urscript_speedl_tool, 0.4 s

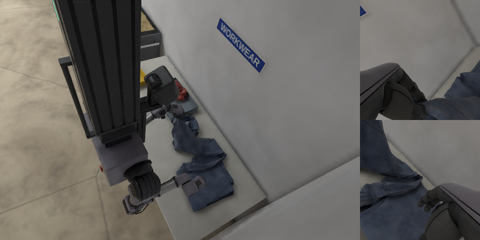R 322 1423 488, 4 100 3, 72 -5 69, 83, tips 15 -2 124, 25 96 126, 5 96 125, -15 95 122, -38 95 107. L 202 1270 905, 33 94 4, -93 34 -13, 0, tips 15 -39 124, 21 -50 125, 5 -51 126, -11 -47 122, -28 -48 109. Base. Camera 2415, 13 81 57, 99 -16 0

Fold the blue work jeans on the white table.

speedl(in_tool([0.000, 0.000, 0.000, 0.00, 0.00, 0.00]), a=5) # right
rq_move(34) # right
set_thumb([0.000, 0.000, 0.000]) # right
set_index([0.000, 0.000, 0.000]) # right
set_middle([0.000, 0.000, 0.000]) # right
set_ring([0.000, 0.000, 0.000]) # right
set_little([0.000, 0.000, 0.000]) # right
speedl(in_tool([-0.001, -0.004, -0.007, 0.00, 0.00, 0.01]), a=5) # left
rq_move(255) # left
set_thumb([0.000, 0.000, 0.000]) # left
set_index([0.000, 0.000, 0.000]) # left
set_middle([0.000, 0.000, 0.000]) # left
set_ring([0.000, 0.000, 0.000]) # left
set_little([0.000, 0.000, 0.000]) # left
set_base([0.000, 0.000, 0.000])
